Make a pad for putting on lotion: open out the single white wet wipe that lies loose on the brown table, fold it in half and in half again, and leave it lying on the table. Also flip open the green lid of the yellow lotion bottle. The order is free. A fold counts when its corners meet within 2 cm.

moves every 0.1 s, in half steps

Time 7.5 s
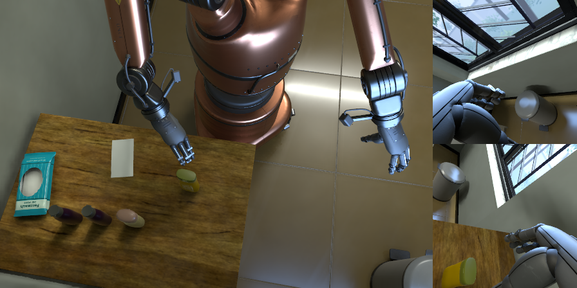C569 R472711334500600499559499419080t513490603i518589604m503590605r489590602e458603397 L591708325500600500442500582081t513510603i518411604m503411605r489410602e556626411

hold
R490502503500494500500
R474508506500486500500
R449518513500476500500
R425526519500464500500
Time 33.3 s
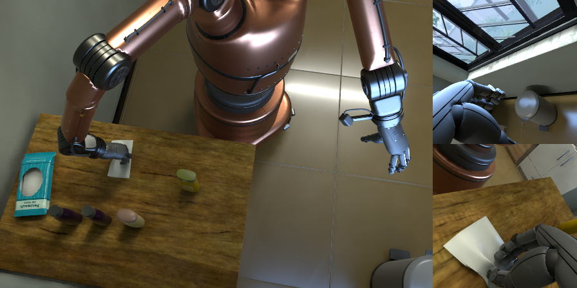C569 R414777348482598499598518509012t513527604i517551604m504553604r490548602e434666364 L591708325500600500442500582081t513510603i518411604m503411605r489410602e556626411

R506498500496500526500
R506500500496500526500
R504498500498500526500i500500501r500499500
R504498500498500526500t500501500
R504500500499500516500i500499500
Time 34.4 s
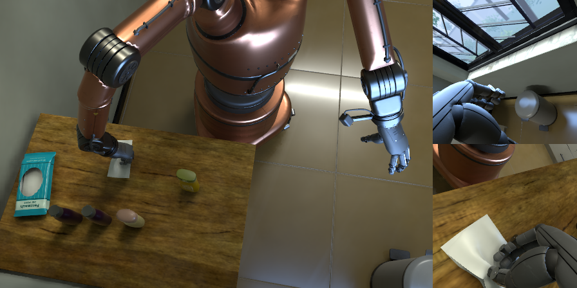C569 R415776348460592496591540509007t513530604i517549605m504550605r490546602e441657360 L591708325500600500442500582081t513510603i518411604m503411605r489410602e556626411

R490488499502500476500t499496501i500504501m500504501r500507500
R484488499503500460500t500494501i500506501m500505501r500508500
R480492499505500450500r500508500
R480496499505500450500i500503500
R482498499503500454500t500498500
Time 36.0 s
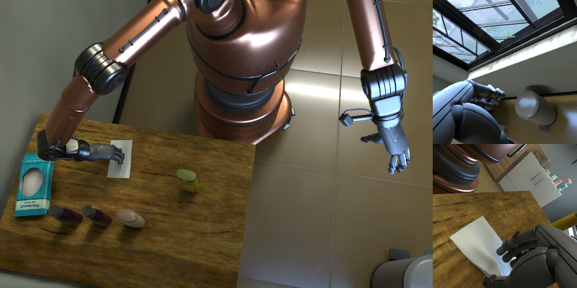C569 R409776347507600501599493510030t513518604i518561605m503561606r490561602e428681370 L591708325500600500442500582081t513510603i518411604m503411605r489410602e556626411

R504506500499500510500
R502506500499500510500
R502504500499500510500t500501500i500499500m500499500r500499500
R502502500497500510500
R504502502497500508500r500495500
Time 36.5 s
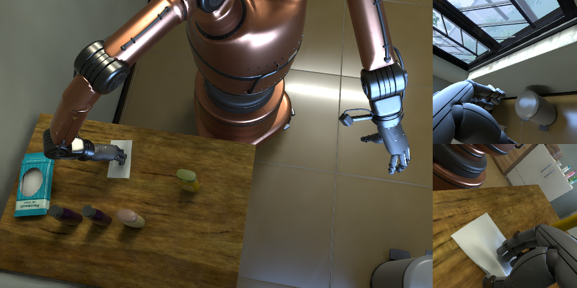C569 R410777347498600499600502510030t513518604i518561605m503561605r490561602e430676367 L591708325500600500442500582081t513510603i518411604m503411605r489410602e556626411

R504502500t500503500i500498500m500499500r500494500
R504502500502500502500t500504500i500496500m500496500r500496500
R506502500502500502500t500503500i500498500m500499500r500496500
R506502500500500504500t500503500i500496500m500496500r500498500
R504502502500500506500i500499500m500499500r500496500e498486500
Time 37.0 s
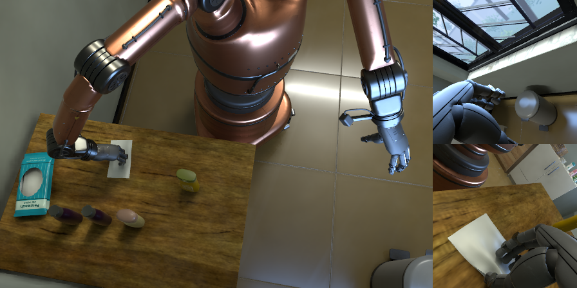C569 R411777347495600500599505510022t513522604i518556605m504556605r490555602e431674366 L591708325500600500442500582081t513510603i518411604m503411605r489410602e556626411

R504502502500500506500t500502500i500499500e502484502
Rr500496500
R502502500t500502500i500499500m500499500
Rm500500501r500499500
Rt500502499
R500502500500500498500t500499500i500501500m500501500r500503500
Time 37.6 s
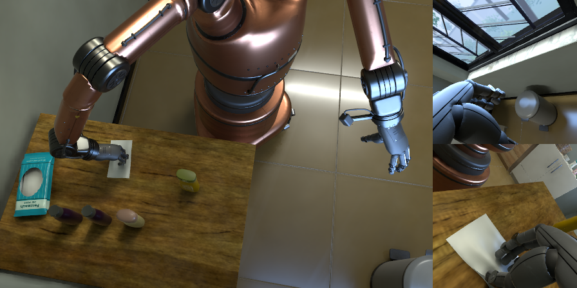C569 R412777347493600499599507510018t513525604i517555605m504555605r490551602e431671366 L591708325500600500442500582081t513510603i518411604m503411605r489410602e556626411

R496502500501500482500m500501500r500503500
R494502500502500468500t500497500i500503500m500503500r500506500
R498502502502500474500t500497500i500503500r500506500
R504502502t500493500i500505500m500505500r500507500
R508502501500500500500t500493501
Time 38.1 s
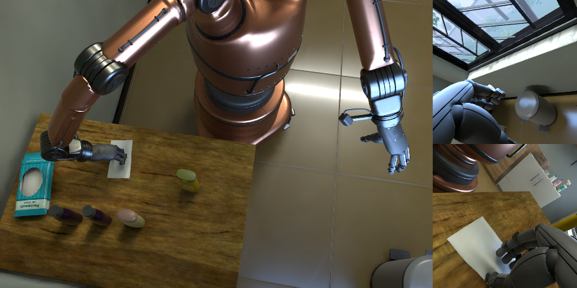C569 R411777347509600501599491510023t513522604i518558605m504558605r490558602e428681370 L591708325500600500442500582081t513510603i518411604m503411605r489410602e556626411

R508504501500500506500t500493501
R506504500499500510500t500494501
R504504500499500510500t500498500r500497500
R504504500500500506500t500504500i500499500m500499500r500495500
R504504500
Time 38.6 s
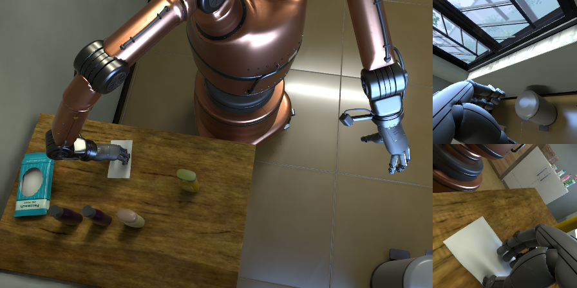C569 R413777347502600500599498510029t513519604i518561605m504561605r490559602e429676367 L591708325500600500442500582081t513510603i518411604m503411605r489410602e556626411

R504502502500500502500t500505500
R506502502i500499500
R506502500500500502500t500503499i500499500m500499500r500499500
R506502500
R506502500500500502500i500499500m500499500r500499500
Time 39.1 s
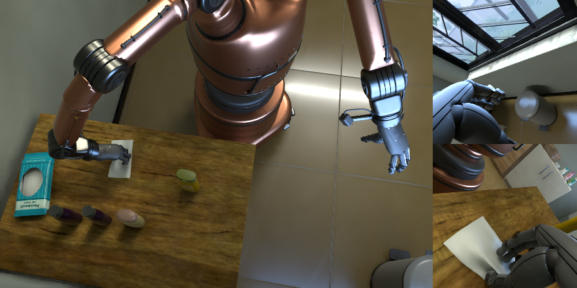C569 R414777347500600500600500510022t513523604i517558605m504559605r490556602e430674367 L591708325500600500442500582081t513510603i518411604m503411605r489410602e556626411

R506500500500500504500t500501500r500499500
R506500500500500506500t500501500
R506500500499500508500
Rt500501500i500500501r500499500
hold
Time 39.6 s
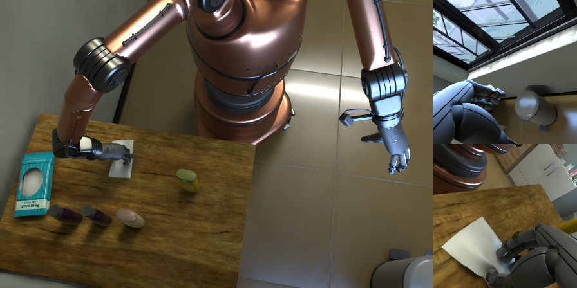C569 R415777347496600500599504510020t513525603i517557605m504558604r490555602e432671365 L591708325500600500442500582081t513510603i518411604m503411605r489410602e556626411

Rt500501500
Rt500501500m500499500r500499500
Ri500500499
R498498500500500500500r500499500
R496494500500500498500
R492494499t500499500i500500501r500501500
R490494499t500496501i500502501m500501501r500504500
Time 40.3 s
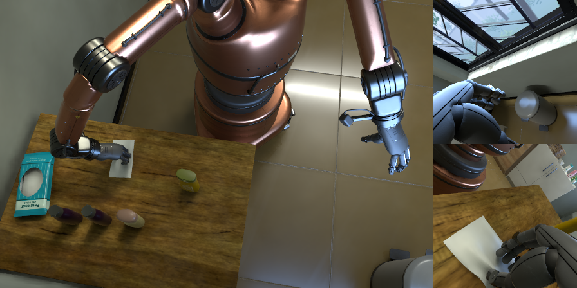C569 R414776347497600500599503510018t513526603i517556604m504557605r490553602e431671366 L591708325500600500442500582081t513510603i518411604m503411605r489410602e556626411

R490496499t500494501i500503501m500502501r500506500
R490498499500500498500t500492501i500505500m500504500r500508500
R492502499
R494502500500500496500m500503500r500504500
R494504500t500498500
